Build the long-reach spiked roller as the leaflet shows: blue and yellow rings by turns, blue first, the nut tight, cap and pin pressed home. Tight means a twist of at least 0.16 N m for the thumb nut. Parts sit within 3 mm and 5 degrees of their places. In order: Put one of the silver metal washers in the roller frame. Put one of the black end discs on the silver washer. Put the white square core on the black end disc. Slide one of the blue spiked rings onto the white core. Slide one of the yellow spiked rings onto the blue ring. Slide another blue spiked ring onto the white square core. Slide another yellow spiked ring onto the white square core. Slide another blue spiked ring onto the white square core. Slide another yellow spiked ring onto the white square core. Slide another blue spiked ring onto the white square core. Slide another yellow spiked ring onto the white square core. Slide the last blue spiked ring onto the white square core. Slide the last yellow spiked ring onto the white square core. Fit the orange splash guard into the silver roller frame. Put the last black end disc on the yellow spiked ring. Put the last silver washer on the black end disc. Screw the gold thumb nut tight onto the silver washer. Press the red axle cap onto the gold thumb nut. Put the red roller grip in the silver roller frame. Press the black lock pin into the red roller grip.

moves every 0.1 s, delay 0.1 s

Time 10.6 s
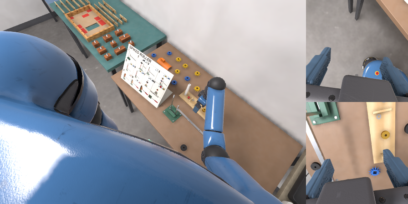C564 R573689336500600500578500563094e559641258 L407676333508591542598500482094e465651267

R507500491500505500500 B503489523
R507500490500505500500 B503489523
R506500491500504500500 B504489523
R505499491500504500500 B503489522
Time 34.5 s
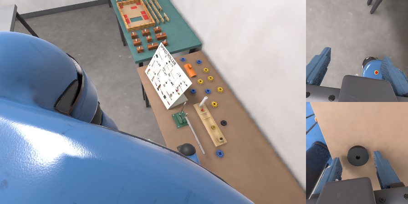C564 R542740270500600500594500533057e554650198 L407676333508591542598500482094e465651267

hold
hold
hold
hold
R500500500500500500494
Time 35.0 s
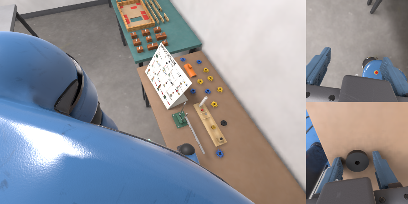C564 R543741271500600500594500533057e554650199 L407676333508591542598500482094e465651267

hold
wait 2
R500500500500500500494
hold
R500500500500500500494
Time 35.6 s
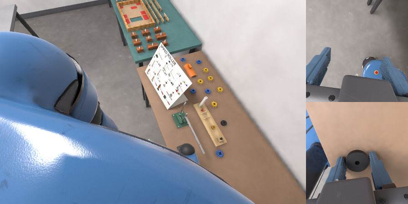C564 R543741271500600500594500533045e554650199 L407676333508591542598500482094e465651267

hold
R500500500500500500494
hold
R500500500500500500494
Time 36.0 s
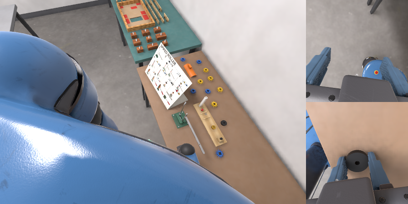C564 R543741271500600500594500533040e554650199 L407676333508591542598500482094e465651267

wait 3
R500488501
R499476503
R499467505
R498461508
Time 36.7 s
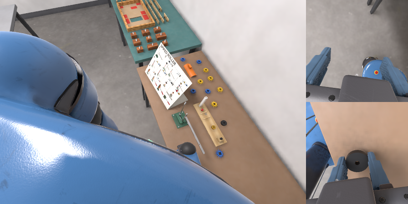C564 R542732272500600500594500533040e555650197 L407676333508591542598500482094e465651267

R497461515
R497464521
R497466526
R497467529
